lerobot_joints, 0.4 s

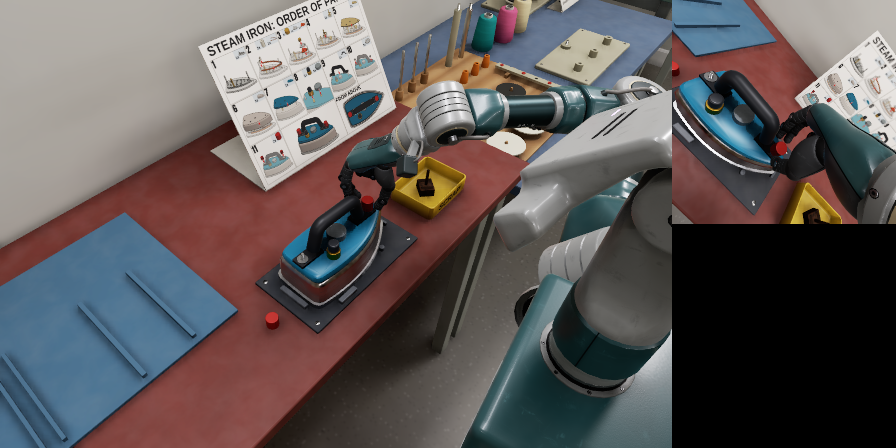R joints 126 86 -111 135 -103 71 -137, 419 -247 104, 0 0 -100, 99 15 0, 27, tips 15 26 125, 24 68 126, 7 68 125, -10 41 66, -21 40 59. Torso joints 550. Base. Camera 113 308 707, 38 -57 -72, -83 -56 0
{"j1.pos": 125.8, "j2.pos": 85.8, "j3.pos": -111.3, "j4.pos": 135.5, "j5.pos": -102.9, "j6.pos": 70.8, "j7.pos": -136.5, "grip.pos": 28, "thumb_x.pos": 15.3, "thumb_y.pos": 25.5, "thumb_z.pos": 124.5, "index_x.pos": 23.5, "index_y.pos": 67.6, "index_z.pos": 125.5, "middle_x.pos": 6.6, "middle_y.pos": 68.0, "middle_z.pos": 125.2, "ring_x.pos": -9.9, "ring_y.pos": 40.5, "ring_z.pos": 65.7, "little_x.pos": -21.5, "little_y.pos": 39.6, "little_z.pos": 59.2, "t1.pos": 550.1, "forward.pos": 0.0, "left.pos": 0.0, "turn_left.pos": 0.0}

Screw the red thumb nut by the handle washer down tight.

{"j1.pos": 125.8, "j2.pos": 85.8, "j3.pos": -111.3, "j4.pos": 135.5, "j5.pos": -102.9, "j6.pos": 70.8, "j7.pos": -136.3, "grip.pos": 17, "thumb_x.pos": 15.3, "thumb_y.pos": 30.5, "thumb_z.pos": 124.5, "index_x.pos": 23.6, "index_y.pos": 61.6, "index_z.pos": 125.6, "middle_x.pos": 6.6, "middle_y.pos": 63.0, "middle_z.pos": 125.2, "ring_x.pos": -9.9, "ring_y.pos": 40.5, "ring_z.pos": 65.8, "little_x.pos": -21.3, "little_y.pos": 39.5, "little_z.pos": 58.9, "t1.pos": 550.1, "forward.pos": 0.0, "left.pos": 0.0, "turn_left.pos": 0.0}
